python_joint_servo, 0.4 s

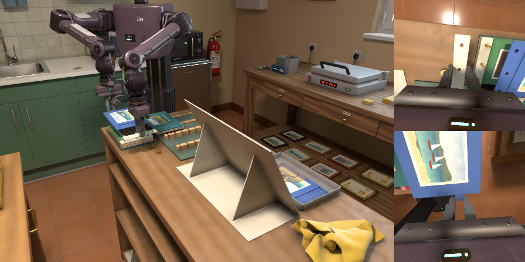R joints 96 9 -111 93 -70 4 123, 440 8 88, 0 0 -100, 77 -63 0, 16. L joints 97 25 -127 56 -65 24 86, 623 270 89, 0 0 -100, -63 -78 0, 27. Torso joints 829. Base. Camera 1550 837 603, -85 -30 -43, -33 94 0
right.servo_j([1.669, 0.158, -1.942, 1.615, -1.214, 0.075, 2.139])
right.gripper.move(0.016)
left.servo_j([1.699, 0.428, -2.210, 0.978, -1.127, 0.410, 1.496])
left.gripper.move(0.027)
torso.move(0.829)
base.move(0.000, 0.000, 0.000)

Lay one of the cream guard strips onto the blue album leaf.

right.servo_j([1.666, 0.151, -1.940, 1.603, -1.210, 0.073, 2.135])
right.gripper.move(0.007)
left.servo_j([1.700, 0.429, -2.209, 0.981, -1.126, 0.408, 1.499])
left.gripper.move(0.021)
